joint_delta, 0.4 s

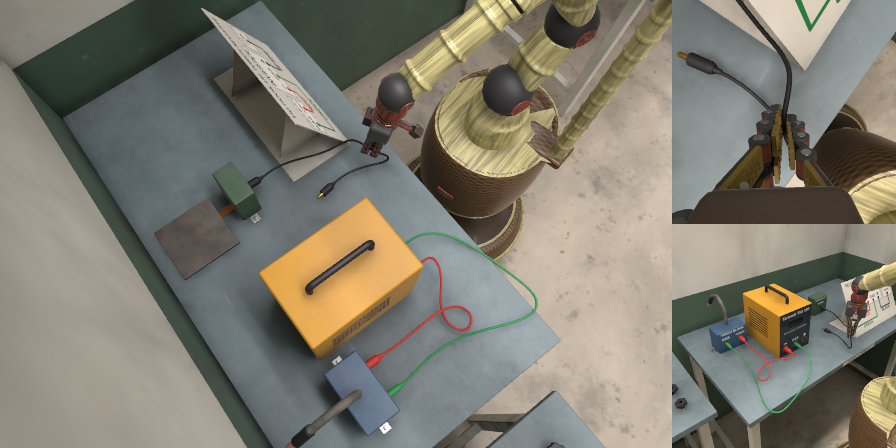R joints 24 -27 36 117 -10 46 49, 357 -180 897, 8 -17 -98, -92 -39 0, 4. Torso joints 38. Base. Camera 883 223 2136, -23 -25 -94, -66 75 -4

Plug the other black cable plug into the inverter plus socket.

R501502522517488467542496 B500500500
